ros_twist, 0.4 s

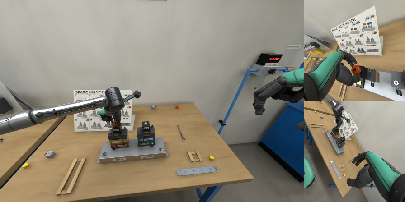R 271 -329 445, -1 -1 -100, 86 50 -1, 54, tips 15 13 124, 24 81 125, 6 81 125, -10 40 66, -21 39 60. L 535 120 225, 2 -1 -100, -83 -56 -1, 35, tips 15 -23 124, 23 -73 125, 6 -73 125, -10 -40 65, -21 -39 59. Base. Camera 115 -11 600, 85 -10 -52, -11 -99 1

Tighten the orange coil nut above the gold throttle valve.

right_twist: {linear: {x: 0.000, y: 0.000, z: 0.000}, angular: {x: 0.00, y: 0.00, z: 0.00}}
right_gripper: {position: 0.054}
right_thumb: {thumb_x: 0.000, thumb_y: 0.000, thumb_z: 0.000}
right_index: {index_x: 0.000, index_y: 0.000, index_z: 0.000}
right_middle: {middle_x: 0.000, middle_y: 0.000, middle_z: 0.000}
right_ring: {ring_x: 0.000, ring_y: 0.000, ring_z: 0.000}
right_little: {little_x: 0.000, little_y: 0.000, little_z: 0.000}
left_twist: {linear: {x: -0.001, y: 0.000, z: 0.000}, angular: {x: 0.01, y: 0.00, z: 0.42}}
left_gripper: {position: 0.026}
left_thumb: {thumb_x: 0.001, thumb_y: -0.012, thumb_z: 0.000}
left_index: {index_x: -0.001, index_y: 0.016, index_z: 0.001}
left_middle: {middle_x: 0.000, middle_y: 0.017, middle_z: 0.000}
left_ring: {ring_x: 0.000, ring_y: 0.000, ring_z: 0.000}
left_little: {little_x: 0.000, little_y: 0.000, little_z: 0.000}
cmd_vel: {linear: {x: 0.000, y: 0.000}, angular: {z: 0.000}}
